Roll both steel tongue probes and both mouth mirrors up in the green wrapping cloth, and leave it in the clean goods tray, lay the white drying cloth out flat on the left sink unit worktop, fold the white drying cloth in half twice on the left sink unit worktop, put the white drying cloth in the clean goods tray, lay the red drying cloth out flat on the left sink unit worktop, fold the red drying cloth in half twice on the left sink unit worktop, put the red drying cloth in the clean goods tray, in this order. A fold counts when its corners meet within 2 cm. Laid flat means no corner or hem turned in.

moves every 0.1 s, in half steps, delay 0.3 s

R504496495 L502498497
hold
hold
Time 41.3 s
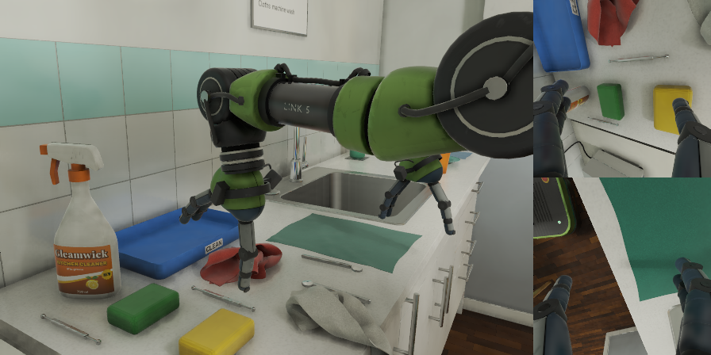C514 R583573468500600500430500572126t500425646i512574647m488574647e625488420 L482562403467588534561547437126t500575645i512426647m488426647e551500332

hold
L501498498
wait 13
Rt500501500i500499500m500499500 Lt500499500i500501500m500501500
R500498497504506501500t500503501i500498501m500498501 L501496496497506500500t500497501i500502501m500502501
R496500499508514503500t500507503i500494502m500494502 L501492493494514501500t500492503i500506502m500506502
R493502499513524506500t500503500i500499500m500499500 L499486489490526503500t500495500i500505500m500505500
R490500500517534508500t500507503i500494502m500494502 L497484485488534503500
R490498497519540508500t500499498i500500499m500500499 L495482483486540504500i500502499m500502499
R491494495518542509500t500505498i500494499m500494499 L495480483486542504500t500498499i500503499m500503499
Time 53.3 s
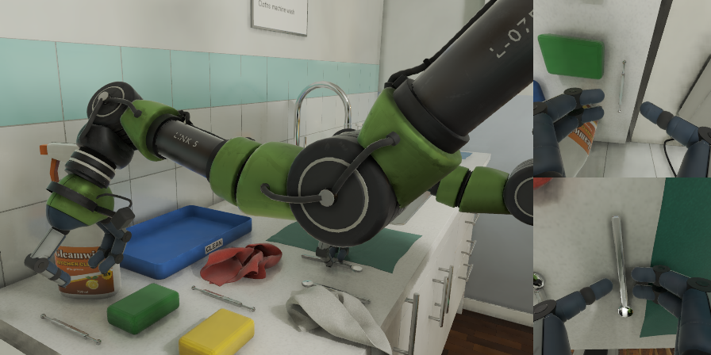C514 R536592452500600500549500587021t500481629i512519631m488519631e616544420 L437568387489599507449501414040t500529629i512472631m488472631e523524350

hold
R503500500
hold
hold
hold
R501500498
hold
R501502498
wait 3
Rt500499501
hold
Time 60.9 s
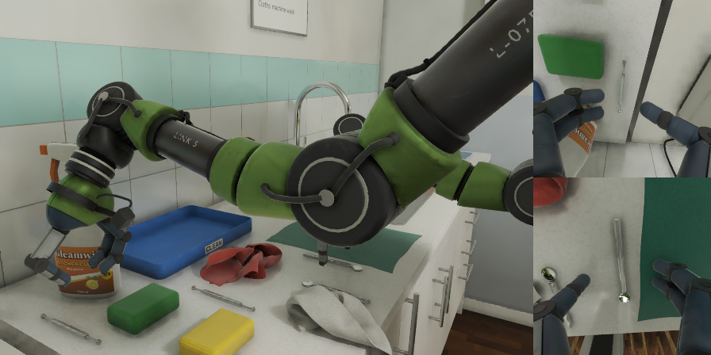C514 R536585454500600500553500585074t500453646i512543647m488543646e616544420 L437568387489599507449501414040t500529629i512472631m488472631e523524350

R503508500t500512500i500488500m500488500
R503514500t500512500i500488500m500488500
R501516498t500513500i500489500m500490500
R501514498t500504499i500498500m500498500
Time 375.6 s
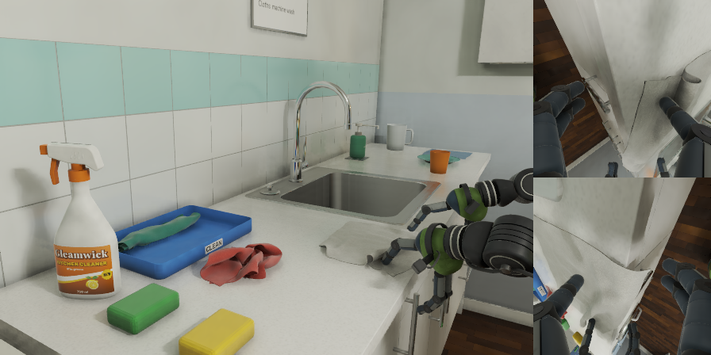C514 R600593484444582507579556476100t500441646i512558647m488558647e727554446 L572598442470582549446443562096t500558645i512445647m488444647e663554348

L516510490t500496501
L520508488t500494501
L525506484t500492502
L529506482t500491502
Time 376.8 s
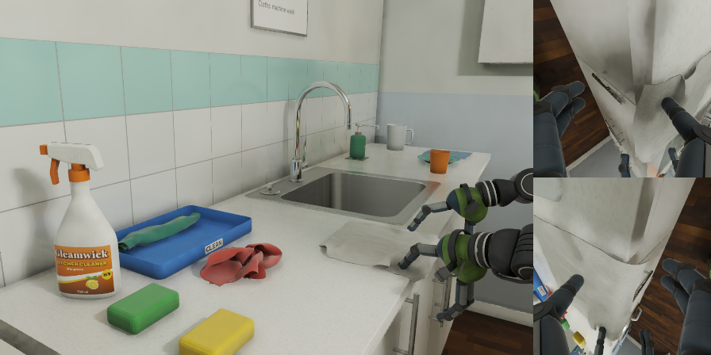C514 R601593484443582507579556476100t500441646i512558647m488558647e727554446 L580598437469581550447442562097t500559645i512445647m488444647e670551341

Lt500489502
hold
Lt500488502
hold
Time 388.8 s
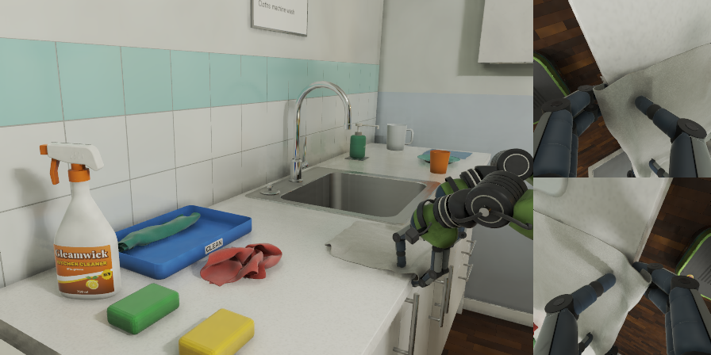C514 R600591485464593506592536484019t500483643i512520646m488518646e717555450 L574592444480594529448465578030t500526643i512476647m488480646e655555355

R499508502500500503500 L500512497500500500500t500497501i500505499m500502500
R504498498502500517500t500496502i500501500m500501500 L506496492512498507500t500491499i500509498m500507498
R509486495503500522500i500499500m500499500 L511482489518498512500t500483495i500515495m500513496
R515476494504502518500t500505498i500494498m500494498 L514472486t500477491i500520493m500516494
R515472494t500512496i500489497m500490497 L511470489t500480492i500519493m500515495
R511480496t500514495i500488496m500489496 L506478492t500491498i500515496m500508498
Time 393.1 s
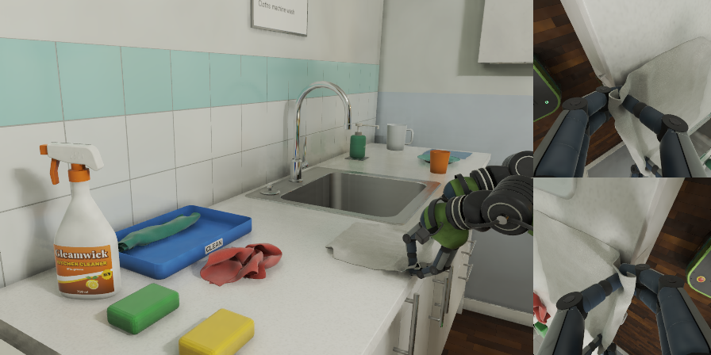C514 R602589484456589508588545484000t500495641i512505644m488505644e723555448 L576589442476590536450456575000t500507643i512496645m488496645e661554349

R496456502506490489500 L498458503490510503500
R491444505506490489500i500488494 L493448505490512503500
R485434509505490491500 L487436510490512500500
R482426514505488491500 L480426512490512500500
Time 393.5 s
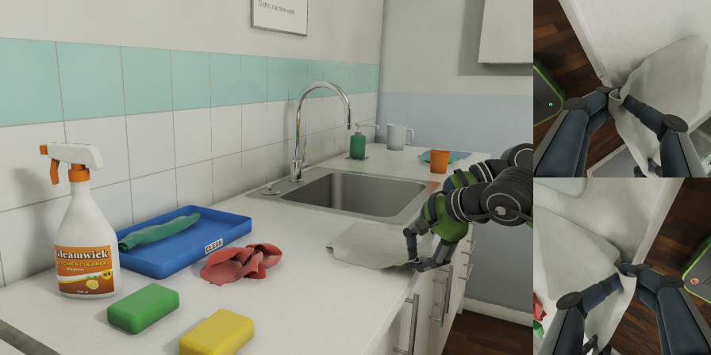C514 R601584484459591509590542490000t500495641i512505644m488505644e720555448 L575585442475591534453458578000t500507643i512496645m488496645e659555351

R480422512502488491500 L479420514491510498500
R480418512502490491500 L479418514491510498500
R485416509502492491500 L484414510491508498500
R491412505502494491500 L489412507491508498500
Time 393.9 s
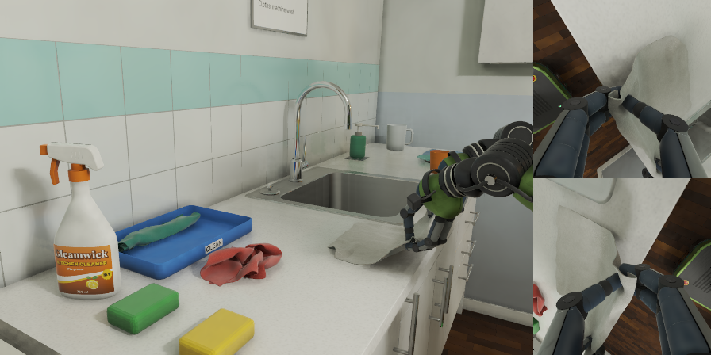C514 R599573486463593509593537496000t500495641i512505644m488505644e712556451 L572574444477593530459463583000t500507643i512496645m488496645e653555357

R501408498501496493500 L500408500
R509404495499496494500 L508406493494504498500
R516404490498498493500 L516402490495502496500
R520404488498500493500 L520402488494500495500
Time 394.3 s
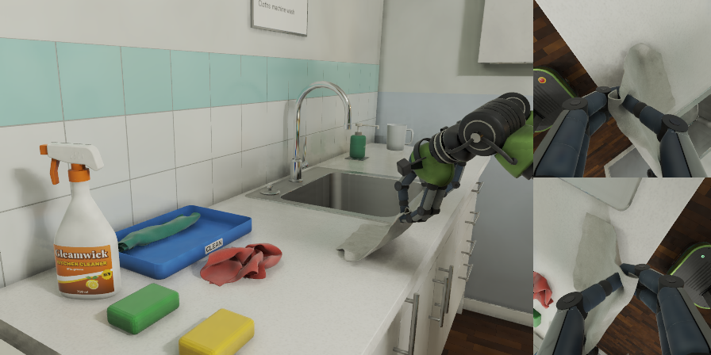C514 R597559487467594508594533500000t500495641i512505644m488505644e702555456 L570560446480594527462467586000t500507643i512496645m488496645e644555365

R524412486498500493500 L524408486
R526420483499500494500 L526416483495500496500t500492497i500507498m500507497
R532428479499500494500 L532426479495500496500t500494497i500506498m500506497
R536434477499500494500 L536434477495500496500t500494498i500505498
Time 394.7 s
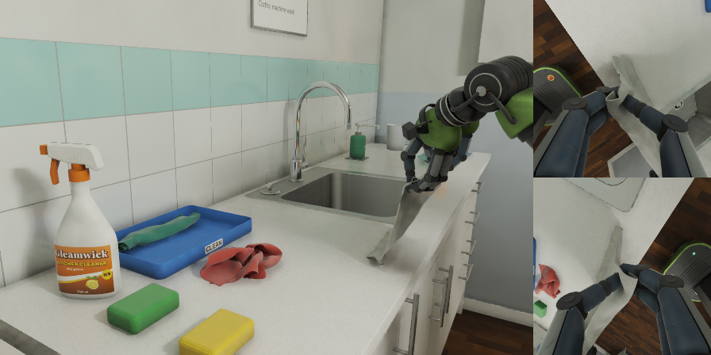C514 R599544486470595507595530501000t500495641i512505644m488505644e693554459 L573544444481595525462470588000t500507643i512496645m488496645e637554371

R540440475 L540440475495500496500
R539444477498500496500 L540444475
R535454479498500496500 L535452479497500498500
R525462484 L528462484
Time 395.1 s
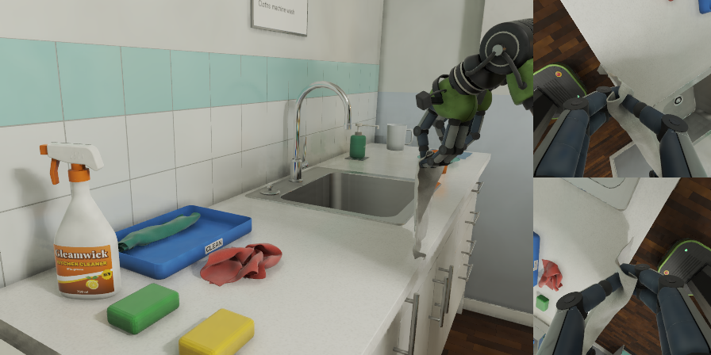C514 R604533482473596506596527501000t500495641i512505644m488505644e687552461 L578533440483596522461473588000t500507643i512497645m488496645e633553376

R517478488500500497500
L509488495
hold
hold
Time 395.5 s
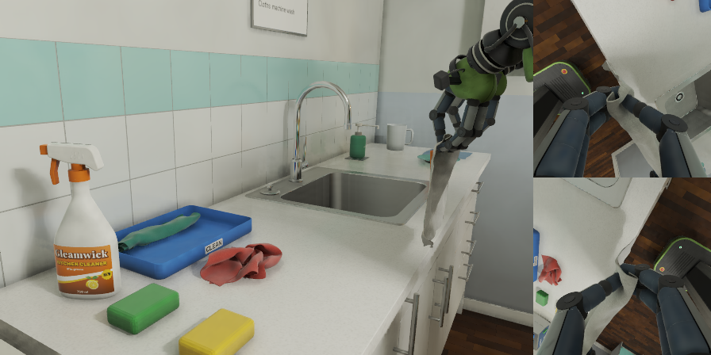C514 R609527479474596506597526501000t500495641i512505644m488505644e683551462 L583527438484596521461474588000t500507643i512497645m488496645e630551379

R503498500
hold
hold
hold
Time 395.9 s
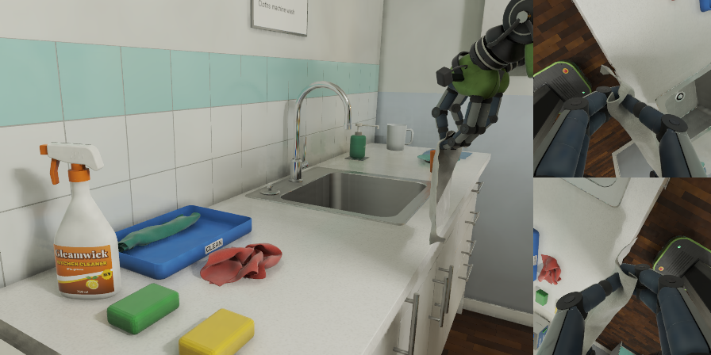C514 R609526479475597506597525501000t500495641i512505644m488505644e682551462 L583526437484596521461474589000t500507643i512497645m488496645e630551379

hold
hold
hold
hold
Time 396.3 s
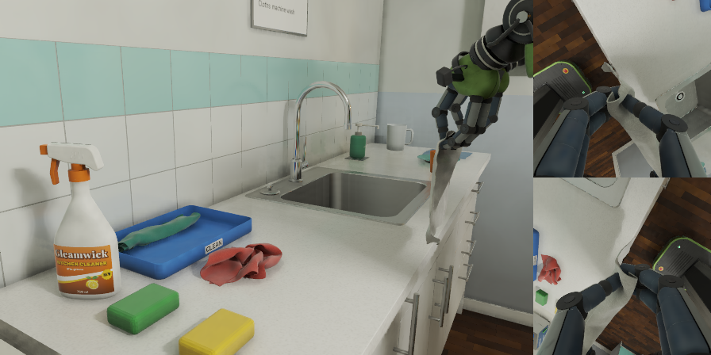C514 R609526479475597506597525501000t500495641i512505644m488505644e682551462 L583526437484596521461474589000t500507643i512497645m488496645e630551379

hold
hold
hold
hold
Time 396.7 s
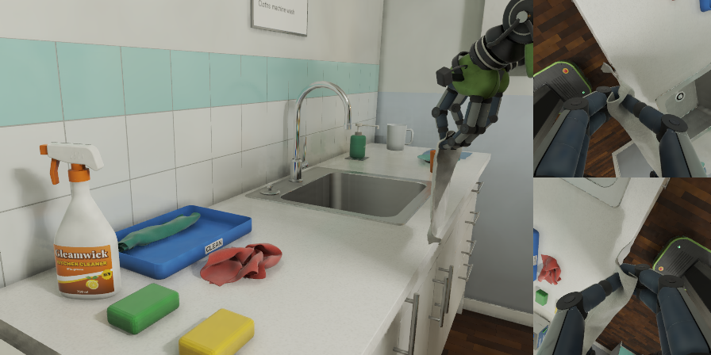C514 R609526479475597506597525501000t500495641i512505644m488505644e682551462 L583526437484596521461474589000t500507643i512497645m488496645e630551379

hold
hold
hold
hold
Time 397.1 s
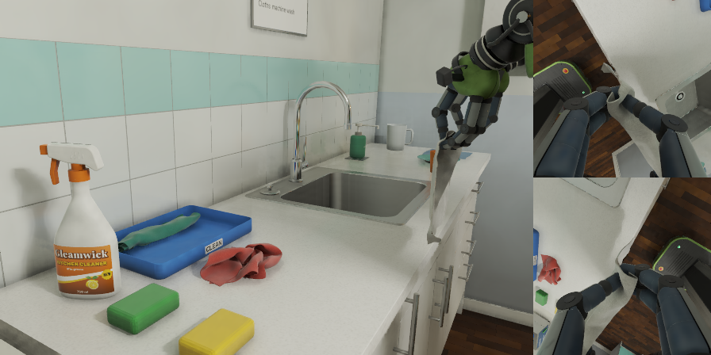C514 R609526479475597506597525501000t500495641i512505644m488505644e682551462 L583526437484596521461474589000t500507643i512497645m488496645e630551379

hold
hold
hold
hold
hold
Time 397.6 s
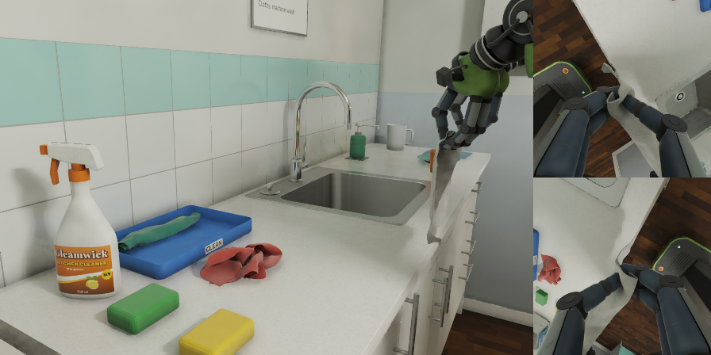C514 R609526479475597506597525501000t500495641i512505644m488505644e682551462 L583526437484596521461474589000t500507643i512497645m488496645e630551379

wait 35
R504508498501500498500 L504508498497500500500
R505518497502502497500 L507518495
R509534495505502497500 L509534495496498502500
R512544494505502497500 L513546493495498503500
R512552494505502497500 L512552494493498502500
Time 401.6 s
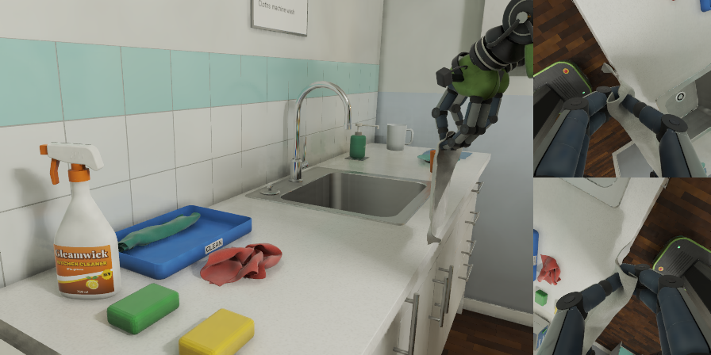C514 R609527479476597506597525500000t500495641i512505644m488505644e683551461 L583527437484597520461475589000t500507643i512497645m488496645e630552379

R510556497502502497500 L508556496
R504558498 L503558500
R499558502500502497500 L498558503498500499500
R491556505 L489556507498500499500
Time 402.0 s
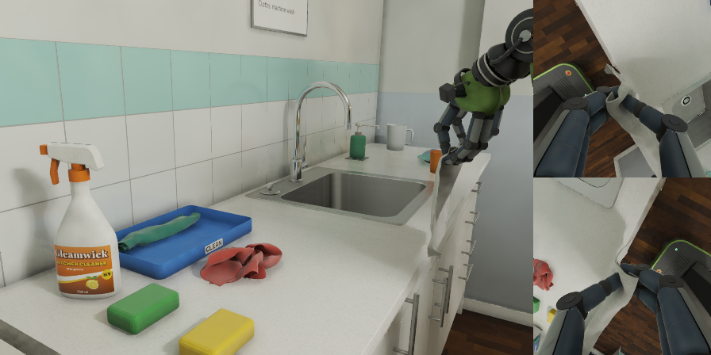C514 R611535479478597509597522500000t500495641i512505644m488505644e691553458 L585535436483597517460478589000t500507643i512497645m488496645e637554373

R481552511 L481552511
R470546519500500497500 L470546519498500499500
R459538526 L459540526
R451534533 L451534530498500499500
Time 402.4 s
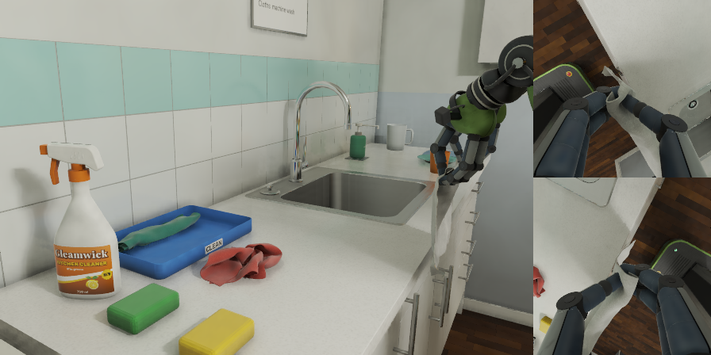C514 R610545479479597509598521499000t500495641i512505644m488505644e697555456 L583545437484597516460479589000t500507643i512497645m488496645e641555369

R447534535 L447534532
R446534536500500500500 L446534536
R444536535498500499500 L447536535498500499500
R447540535 L447538535
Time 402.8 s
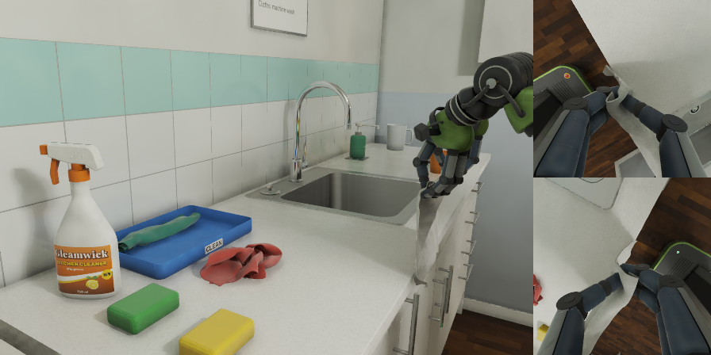C514 R602551484481598508598519499000t500495641i512505644m488505644e694554458 L575551442485598514460480590000t500507643i512497645m488496645e639554371

R447544535500500497500 L446544533498498499500t500492496i500507497m500508497
R447546535 L446548533498498499500t500494498i500505498m500506498
R446548533500500497500 L446550533498500499500t500492496i500507497m500508497
R446550533 L447548535498500499500t500489495i500509496m500510496
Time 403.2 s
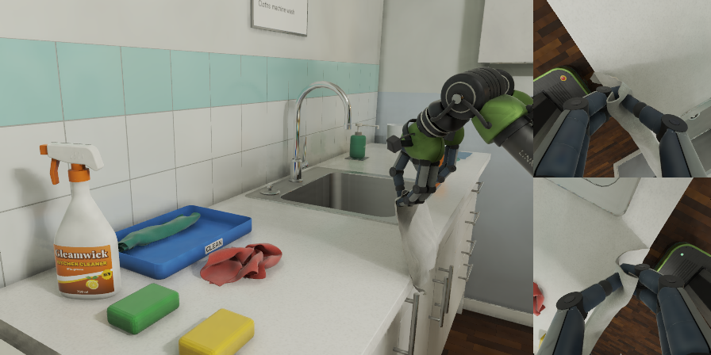C514 R593558490482598508598518499000t500495641i512505644m488505644e689553460 L567558448486598513460482590000t500507643i512497645m488496645e634553375

R446548533500500497500 L447548535498500499500t500487493i500511494m500512494
R448548533498500496500 L448548533497500498500t500484492i500513494m500513493
R451546533498500496500 L450548532497500495500t500482490i500514492m500515492
R452548531497500495500 L451548530497500495500i500515492m500516492
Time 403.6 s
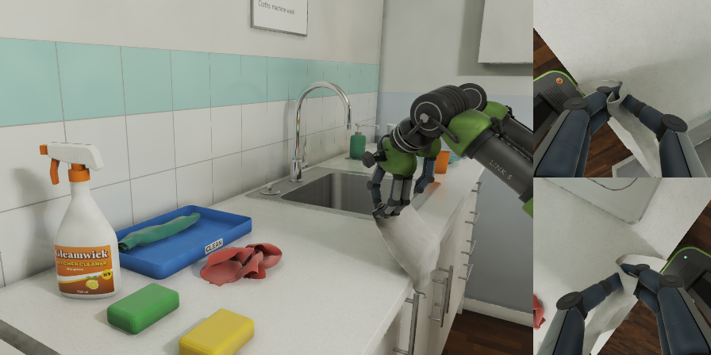C514 R584566496484598507599516499000t500495641i512505644m488505644e683551463 L557566454487598512459484590000t500507643i512497645m488496646e629551379

R452546531497500495500 L451546530495500496500t500482490
R452546528497500495500 L454546530495500496500
R454544530499500494500 L454542530495500496500
R456540529499500494500 L456538529497500495500
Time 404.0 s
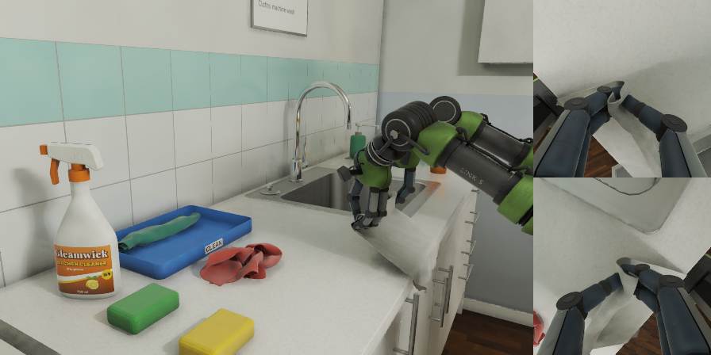C514 R576574502487599505599513499000t500495641i512505644m488505644e676548466 L549574459490599509459487590000t500507643i512497645m488497645e623549383

R459534526499500494500 L459534526497500495500
R463526524498500493500 L463528524497500495500
R464522523498500493500 L464524523495500496500t500484492i500513494m500514493
R464520523498500493500 L464520523495500496500t500486493i500511495m500512494
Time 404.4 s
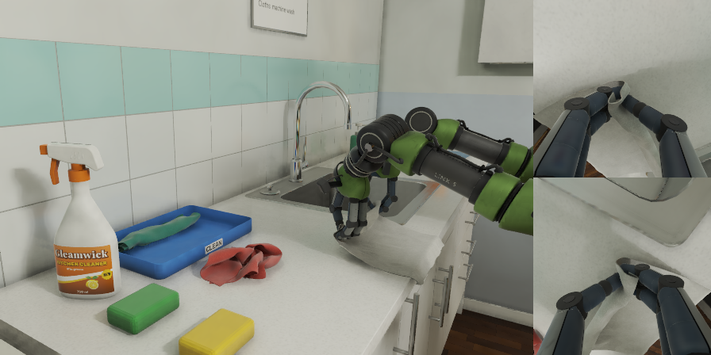C514 R568581507491600504600509499000t500495641i512505644m488505644e669544470 L542581465493600507459491591000t500507643i512497645m488497645e617545389

R465520521497500495500 L465520521495500496500t500491496i500507497m500508496
R471516518498500496500 L471518518495500496500t500494497i500505497m500506497
R479512514 L479514514
R488506509500500497500 L488506509
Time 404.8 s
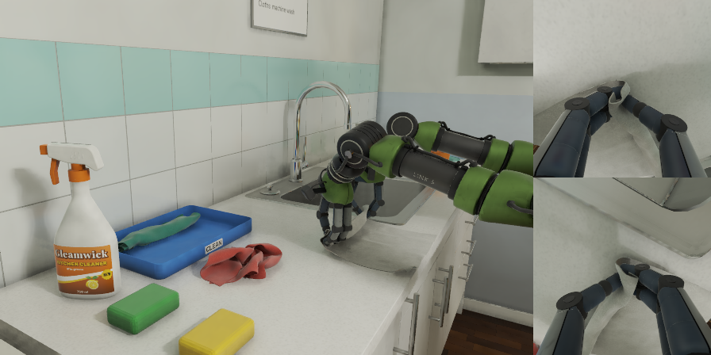C514 R562585511495600502600505499000t500495641i512505644m488505644e661539474 L536585468496600504459495591000t500507643i512497645m488497645e610540394

hold
R500498500 Li500506498
hold
hold
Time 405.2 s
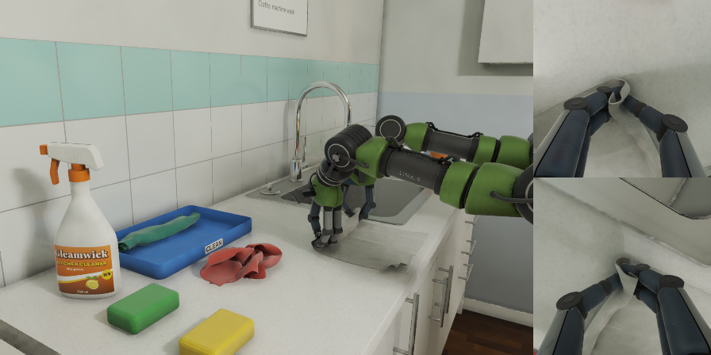C514 R559587513497600501600503499000t500495641i512505644m488505644e658536476 L533587471497600502458497591000t500507643i512497645m488496645e607537396

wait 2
R498498499500500503500t500514493 L499498502
R493496499501500506500t500508496i500493497m500493497 L498496506504500501500t500496499i500502499m500502499
R486494499501502508500t500494502i500506501m500506501 L494492513506498502500t500506501i500491500m500492500
R481490498501502511500t500490504i500510503m500510503 L494490518509498505500t500506502i500491501m500491501
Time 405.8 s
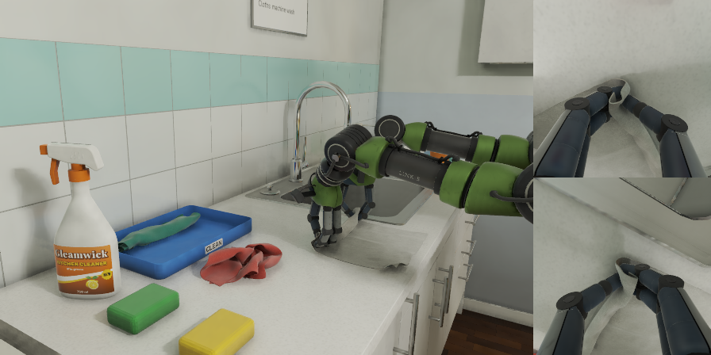C514 R559587513497600502600503499000t500495641i512505644m488505644e657536476 L533587471497600502458497591000t500507643i512497645m488497645e607537396

R481486498500502516500t500479504i500520503m500520503 L492486519511498506500t500515502i500482501m500483501
R483482499502502517500t500489503i500510502m500510502 L492484519514498508500t500506501i500492501m500492501
R487478500502504520500t500488501i500513501m500512501 L493478515515496510500t500511501i500488501m500488501
R487474500504504521500t500498500i500503500m500503500 L494474511516496512500t500503500i500496500m500496500
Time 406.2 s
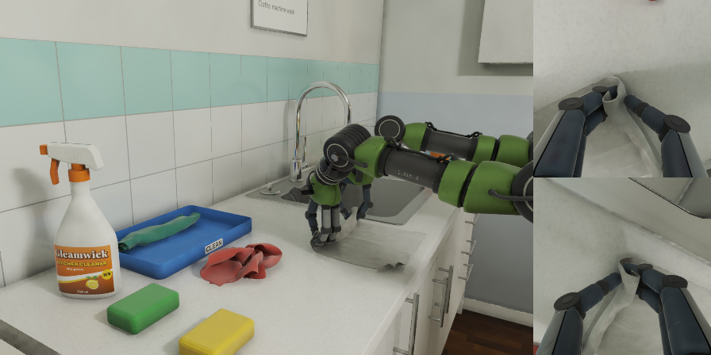C514 R556586513491600502600509498011t500485645i512513646m488513646e658536475 L531586473495600506458492590008t500514645i512488646m488488646e607537397

R489472501504504518500t500490500i500511500m500511500 L495472509516496512500t500511500i500489500m500489500
R489474504503504515500t500497500i500503500m500503500 L493472509514496511500t500503500i500497500m500497500
R484476508501502511500t500490500i500510500m500510500 L487476510t500510500i500490500m500490500
R479480514t500497500i500502500m500503500 L480480512506498505500t500503500i500496500m500497500
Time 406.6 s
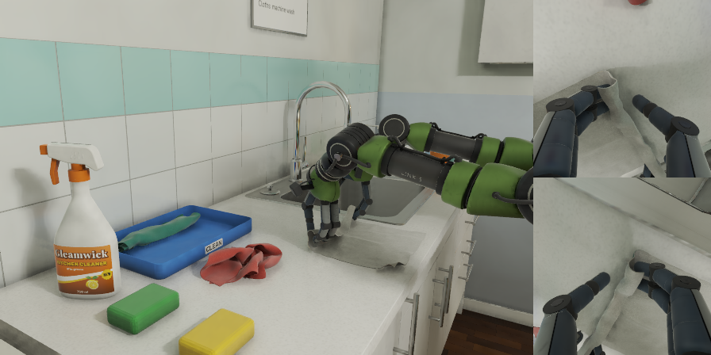C514 R553582513481598504598519496031t500475646i512524647m488523647e660538474 L530583476489598515457482588027t500523646i512478647m488478647e609538395

R476484517t500492500i500508500m500508500 L476484514t500510500i500490500m500490500
R475488519 L473486515
R476496517 L472492516i500494500
R475500519 L473502515
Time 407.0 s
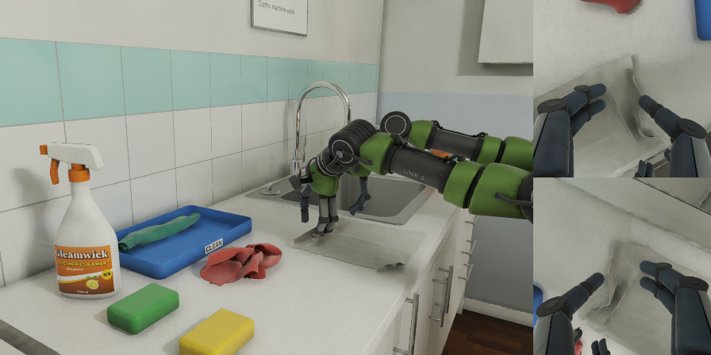C514 R550579515476597505597524495046t500468646i512531647m488531647e659537475 L527579478486597519456477587043t500531646i512471647m488471647e608538396

R475506519 L473506515
R475510519 L473510515
R475512519 L472512516
R476514517 L473514515
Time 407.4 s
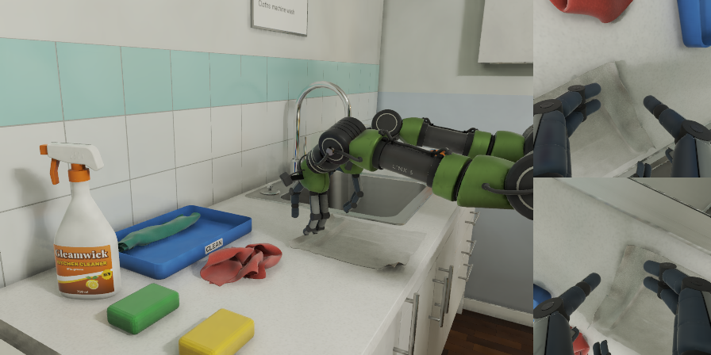C514 R545579518476597505597524495054t500464646i512535647m488535647e654533478 L522579481486597519456476587054t500536646i512465647m488465647e604534399

R478514518 L473514512
R479516517 L473516512500500500500
R478512518 L474514513
R478512518 L474512513
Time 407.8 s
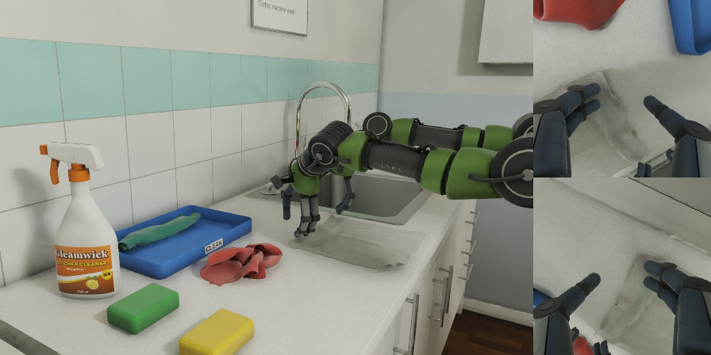C514 R541582521476597505597524495055t500463646i512535647m488535647e650528480 L517582484486597519456476587054t500536646i512465647m488465647e600529402

R475508519 L473508515
R477502520 L473504512
R480488515 L476488511
R486472512 L481474508
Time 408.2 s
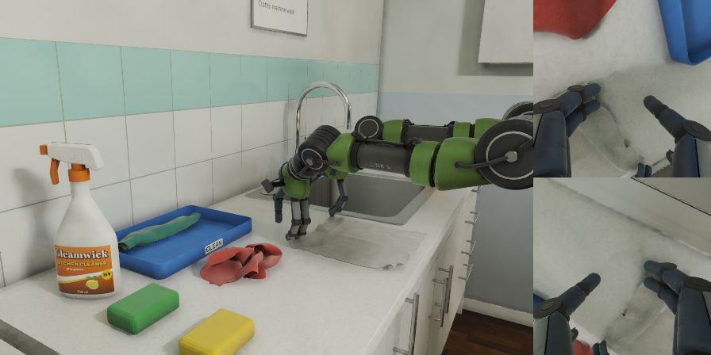C514 R537584525476597505597524495055t500463646i512535647m488535647e645522484 L512584486486597519456477587054t500536646i512465647m488465647e595523405

R492458507 L488456506
R495448503 L493448502
R499450502 L496448502
R499458502 L499458502
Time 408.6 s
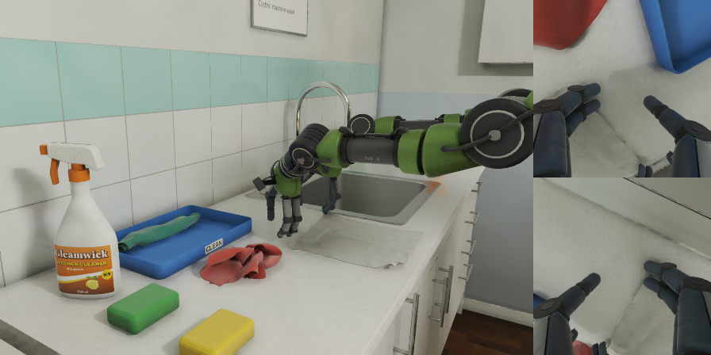C514 R533582527476597505597524495055t500463646i512535647m488535647e641516486 L508582488486597519456477587054t500536646i512465647m488465647e591517408

R500472500 L500474500
hold
hold
L504496498
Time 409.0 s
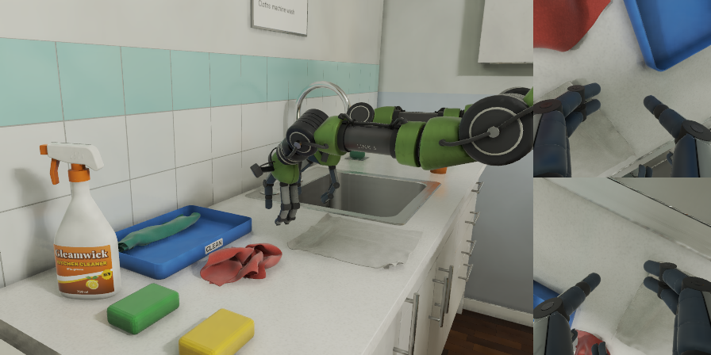C514 R533575528476597505597524495055t500463646i512535647m488535647e641516486 L507575489486597519456476587054t500536646i512465647m488465647e590516408

hold
hold
hold
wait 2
R504496498
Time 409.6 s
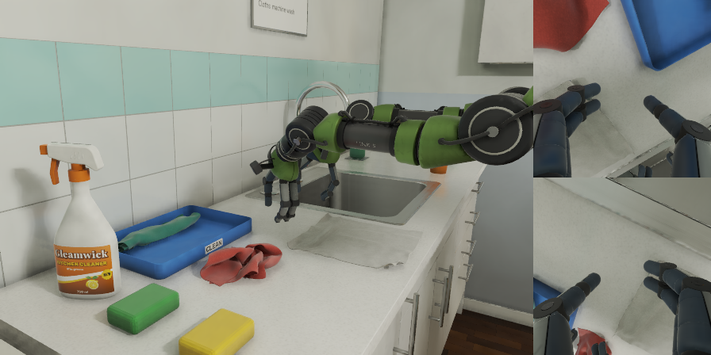C514 R532574528476597505597524495055t500463646i512535647m488535647e641516486 L507575489486597519456477587054t500536646i512465647m488465647e590516408

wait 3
R520496488501502498500 L521496489498500499500
R535494474501504496500 L543496481494500498500
R559490457501506493500 L574496467491500495500
R578484447502508491500 L599494456488502496500
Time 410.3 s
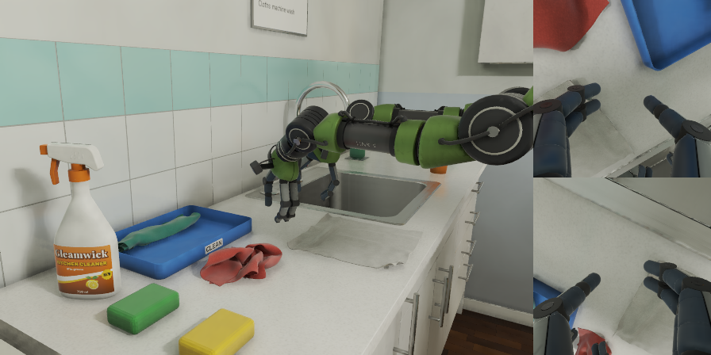C514 R533574528476597505597524495055t500463646i512535647m488535647e641517486 L508574489486597519456477587054t500536646i512465647m488465647e591517408

R591484439501508488500 L612494448487502494500
R596484436501510488500 L617496445485502493500
R598486437500510487500 L615498448485502493500
R598488440500510487500 L612504451486502492500
